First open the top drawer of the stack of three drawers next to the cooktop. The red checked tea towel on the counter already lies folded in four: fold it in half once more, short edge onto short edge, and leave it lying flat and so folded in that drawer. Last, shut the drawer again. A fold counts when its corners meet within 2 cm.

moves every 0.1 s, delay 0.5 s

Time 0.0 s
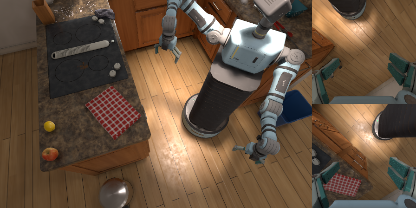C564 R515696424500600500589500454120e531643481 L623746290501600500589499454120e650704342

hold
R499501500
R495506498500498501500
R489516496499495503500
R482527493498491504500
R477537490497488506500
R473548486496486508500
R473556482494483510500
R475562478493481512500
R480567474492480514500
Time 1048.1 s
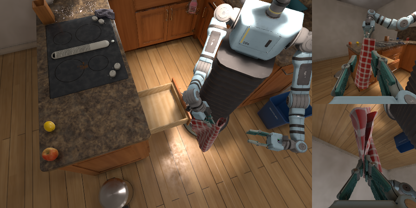C564 R570717326555578470548500588003e563691395 L626723309403500523523500597039e688703353

hold
hold
hold
hold
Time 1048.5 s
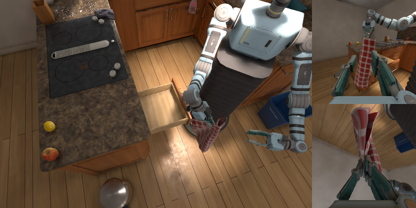C564 R570717326555578470548500588003e563691396 L626723309403500523523500597039e688703353

hold
hold
R497501498501506498500
R494503496502511497500
R491505496503515496500
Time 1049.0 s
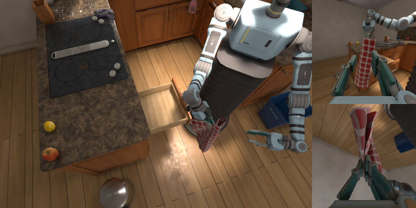C564 R570717326555578470548500588003e563691396 L626723309403500523523500597039e688703353

R490506496503517496500
R490507495503518495500
R490507494503518495500
R490507494503518495500
R490506495503518496500
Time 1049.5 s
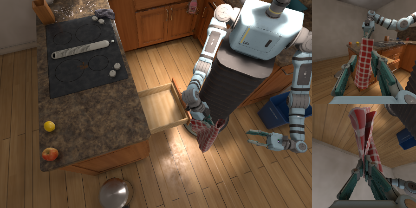C564 R569718325554577466557496582003e563692396 L626723309403500523523500597039e688703353

R490506496503518496500
R490505496503518496500
R490505496503518495500
R490506496503518495500
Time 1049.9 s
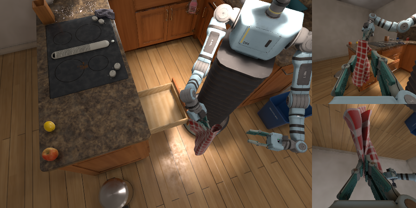C564 R564721323549575456576488564003e562695399 L626723309403500523523500597039e688703353

R490506496503518496500
R490506496503518496500
R490506497503518496500
R489506497503519495500
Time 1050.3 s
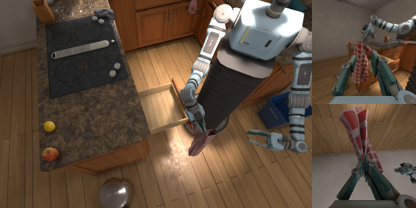C564 R560724321542575448589479542003e562698402 L626723309403500523523500597039e688703353

R489506497503518496500
R489506498503518496500
R490506498503518496500
R490506498504518495500
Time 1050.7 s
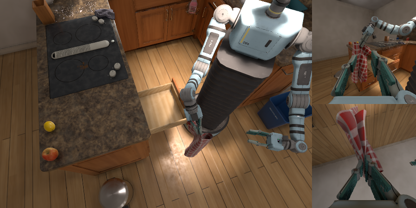C564 R556727319532575442594471516003e563700403 L626723309403500523523500597039e688703353

R490505498504518495500
R490505499503518496500
R490506500503518496500
R489506500503518496500
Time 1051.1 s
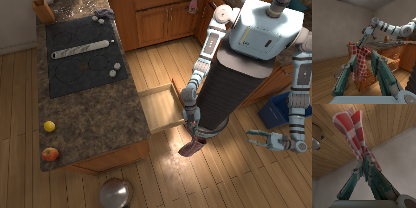C564 R551729318521576438593465489003e565702405 L626723309403500523523500597039e688703353

R489506500503518496500
R489506501504518496500
R488506501504518496500
R488505501503518496500
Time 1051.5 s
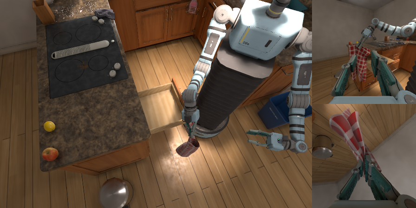C564 R547732317511578438584460464003e566702405 L626723309403500523523500597039e688703353

R488505501503518495500
R488506501504518495500
R488505501504518496500
R489505501503518496500
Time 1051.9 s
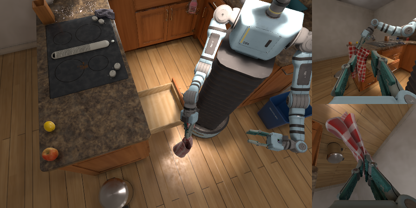C564 R542735317500581441569457441003e567702404 L626723309403500523523500597039e688703353

R490504501503516497500
R492503501502512497500
R496501500501506498500
hold
